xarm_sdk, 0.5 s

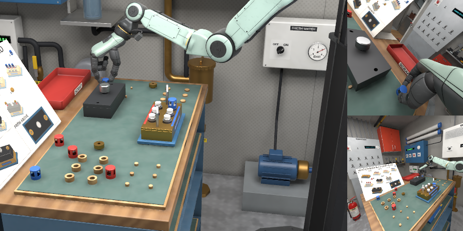R 681 -318 45, 2 0 -100, 100 9 2, 10, tips 20 35 148, 21 75 150, 8 52 87, -13 48 78. Base. Camera 672 1443 720, -12 -90 -43, -99 13 1
arm.set_servo_cartesian([680.8, -317.8, 44.7, 179.0, 0.0, 94.9])
arm.set_gripper_position(72)
arm.move_thumb(19.5, 35.1, 148.0)
arm.move_index(21.0, 75.4, 149.9)
arm.move_middle(8.0, 52.5, 87.2)
arm.move_ring(-13.3, 48.4, 77.6)
base.move(0.0, 0.0, 0.0)

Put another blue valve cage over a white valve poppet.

arm.set_servo_cartesian([650.8, -257.8, 101.1, 179.0, 0.0, 94.9])
arm.set_gripper_position(0)
arm.move_thumb(20.4, 43.7, 145.7)
arm.move_index(22.0, 66.5, 147.5)
arm.move_middle(8.1, 52.7, 79.4)
arm.move_ring(-13.3, 49.5, 71.0)
